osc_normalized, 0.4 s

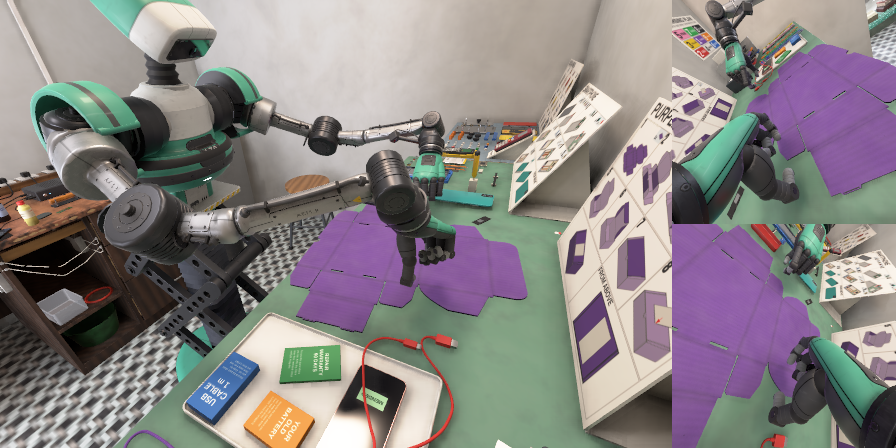R 660 -144 53, 12 -11 -99, 27 96 -8, 29, tips 16 17 107, 16 78 107, 6 43 74, -10 40 66, -21 39 60. L 621 164 32, 0 -14 -99, -4 99 -14, 29, tips 16 -16 107, 16 -78 107, 6 -43 74, -10 -40 66, -22 -39 60. Base. Camera 696 -570 395, -35 80 -49, 93 36 -8

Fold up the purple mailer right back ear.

[-0.167, -0.067, 0.030, 0.238, 0.116, 0.249, 0.40, 0.000, 0.000, 0.000, 0.000, 0.000, 0.000, 0.000, 0.000, 0.000, 0.000, 0.000, 0.000, 0.000, 0.000, 0.000, 0.000, 0.000, 0.000, 0.000, 0.000, 0.000, 0.39, 0.000, 0.000, 0.000, 0.000, 0.000, 0.000, 0.000, 0.000, 0.000, 0.000, 0.000, 0.000, 0.000, 0.000, 0.000, 0.000, 0.000, 0.000]
